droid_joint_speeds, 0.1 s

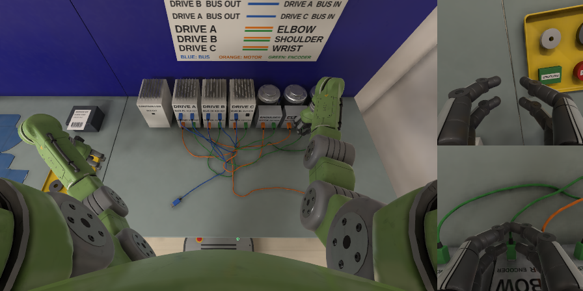R joints 21 29 28 31 144 109 34, 579 -390 897, -4 0 -100, 1 100 0, 0, tips 18 -4 147, 18 5 146, -18 14 146, -18 -12 145. L joints 45 -9 61 51 46 -127 -100, 394 501 943, 2 -1 -100, 18 98 -1, 28, tips 19 22 146, 18 -22 146, -18 -23 147, -18 22 146. Torso joints 822. Base. Head 0 62. Camera 97 1 1650, 47 0 -88, 0 -100 0

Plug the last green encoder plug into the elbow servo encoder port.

[-0.01, 0.11, -0.10, -0.06, 0.03, -0.06, 0.04, 1.00, 0.000, 0.000, 0.000, 0.000, 0.000, 0.000, 0.000, 0.000, 0.000, 0.000, 0.000, 0.000, -0.01, 0.01, -0.01, -0.01, -0.01, 0.00, 0.00, 0.78, 0.000, 0.000, 0.000, 0.000, 0.000, 0.000, 0.000, 0.000, 0.000, 0.000, 0.000, 0.000, 0.000, 0.000, 0.000, 0.00, 0.00, 0.00]
